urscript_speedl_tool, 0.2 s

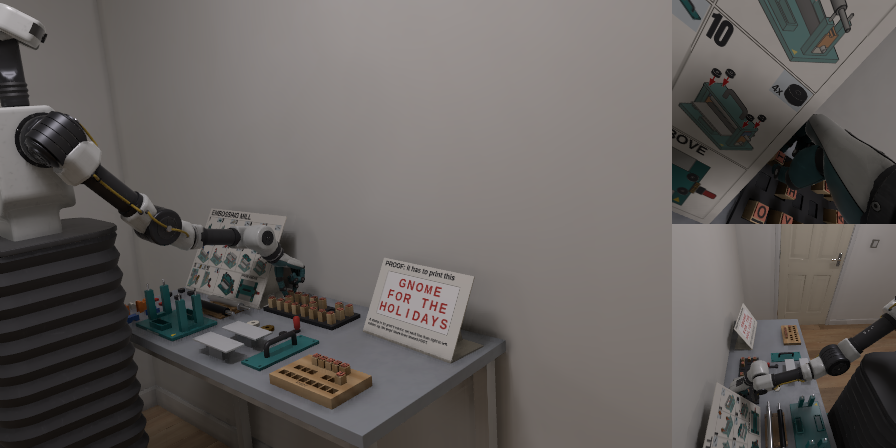R -190 553 1760, 0 100 0, 70 0 72, 10, tips 15 29 125, 16 64 125, 6 44 75, -10 40 66, -21 39 59. Base. Camera 595, -2 20 98, 100 8 0

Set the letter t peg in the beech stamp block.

speedl(in_tool([-0.003, -0.002, 0.007, 0.01, 0.01, 0.00]), a=5)
rq_move(255)
set_thumb([0.001, 0.029, 0.000])
set_index([0.001, -0.020, 0.000])
set_middle([0.000, 0.000, 0.000])
set_ring([0.000, 0.000, 0.000])
set_little([0.000, 0.000, 0.000])
set_base([0.000, 0.000, 0.00])
